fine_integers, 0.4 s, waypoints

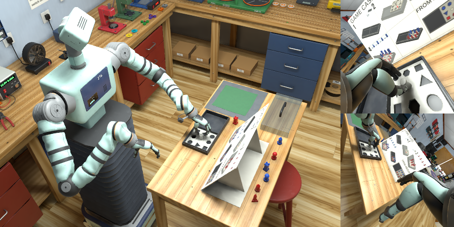R 381 -102 204, 0 0 -100, 87 50 0, 81, tips 13 -10 103, 18 89 104, 3 90 105. L 487 247 55, 8 -12 -99, -95 -30 -4, 26, tips 12 -20 104, 17 -59 106, 4 -58 105. Base. Camera 975 -812 1320, -39 61 -69, 87 49 -6
38127,-10153,20361,15712,27152,24,8060,1270,-1047,10326,1779,8914,10422,341,8973,10524,48710,24696,5507,24790,-18282,2083,2610,1239,-1966,10408,1729,-5866,10566,374,-5806,10494,0,0,0

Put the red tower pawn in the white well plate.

38132,-10143,20349,15711,27151,14,8060,1258,-1031,10331,1785,8896,10429,337,8961,10529,53205,31968,8877,26646,-16067,1349,2560,1217,-2035,10403,1734,-5853,10569,377,-5816,10491,-4,-2,0
